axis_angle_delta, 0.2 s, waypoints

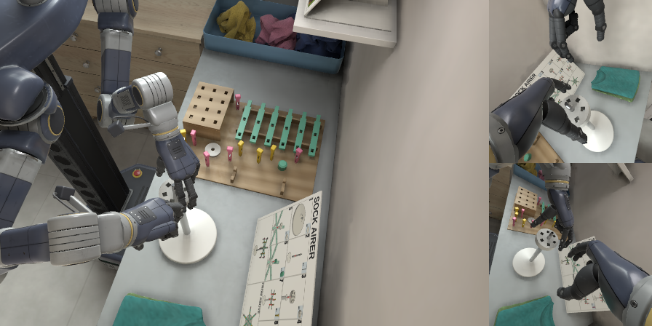R 403 -354 1169, 1 -1 -100, 50 87 0, 70, tips 15 4 125, 24 89 126, 6 89 125, -10 40 66, -21 39 60. L 383 -226 1102, -10 -20 -97, -81 59 -4, 96, tips 15 12 123, 24 -105 124, 6 -106 125, -10 -40 66, -22 -39 59. Base. Camera 623 -575 1893, -10 50 -86, 97 25 3

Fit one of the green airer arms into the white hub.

right position: 0.0 0.0 0.0; gripper: 7.1; thumb: 0.0 0.0 0.0; index: 0.0 0.0 0.0; middle: 0.0 0.0 0.0; ring: 0.0 0.0 0.0; little: 0.0 0.0 0.0
left position: 0.0 -0.1 2.2; rotation: 0.75 0.45 -0.48 0.1; thumb: 0.0 0.0 0.0; index: 0.0 0.0 0.0; middle: 0.0 0.0 0.0; ring: 0.0 0.0 -0.1; little: 0.0 0.0 -0.1
base: 0.0 0.0 0.0
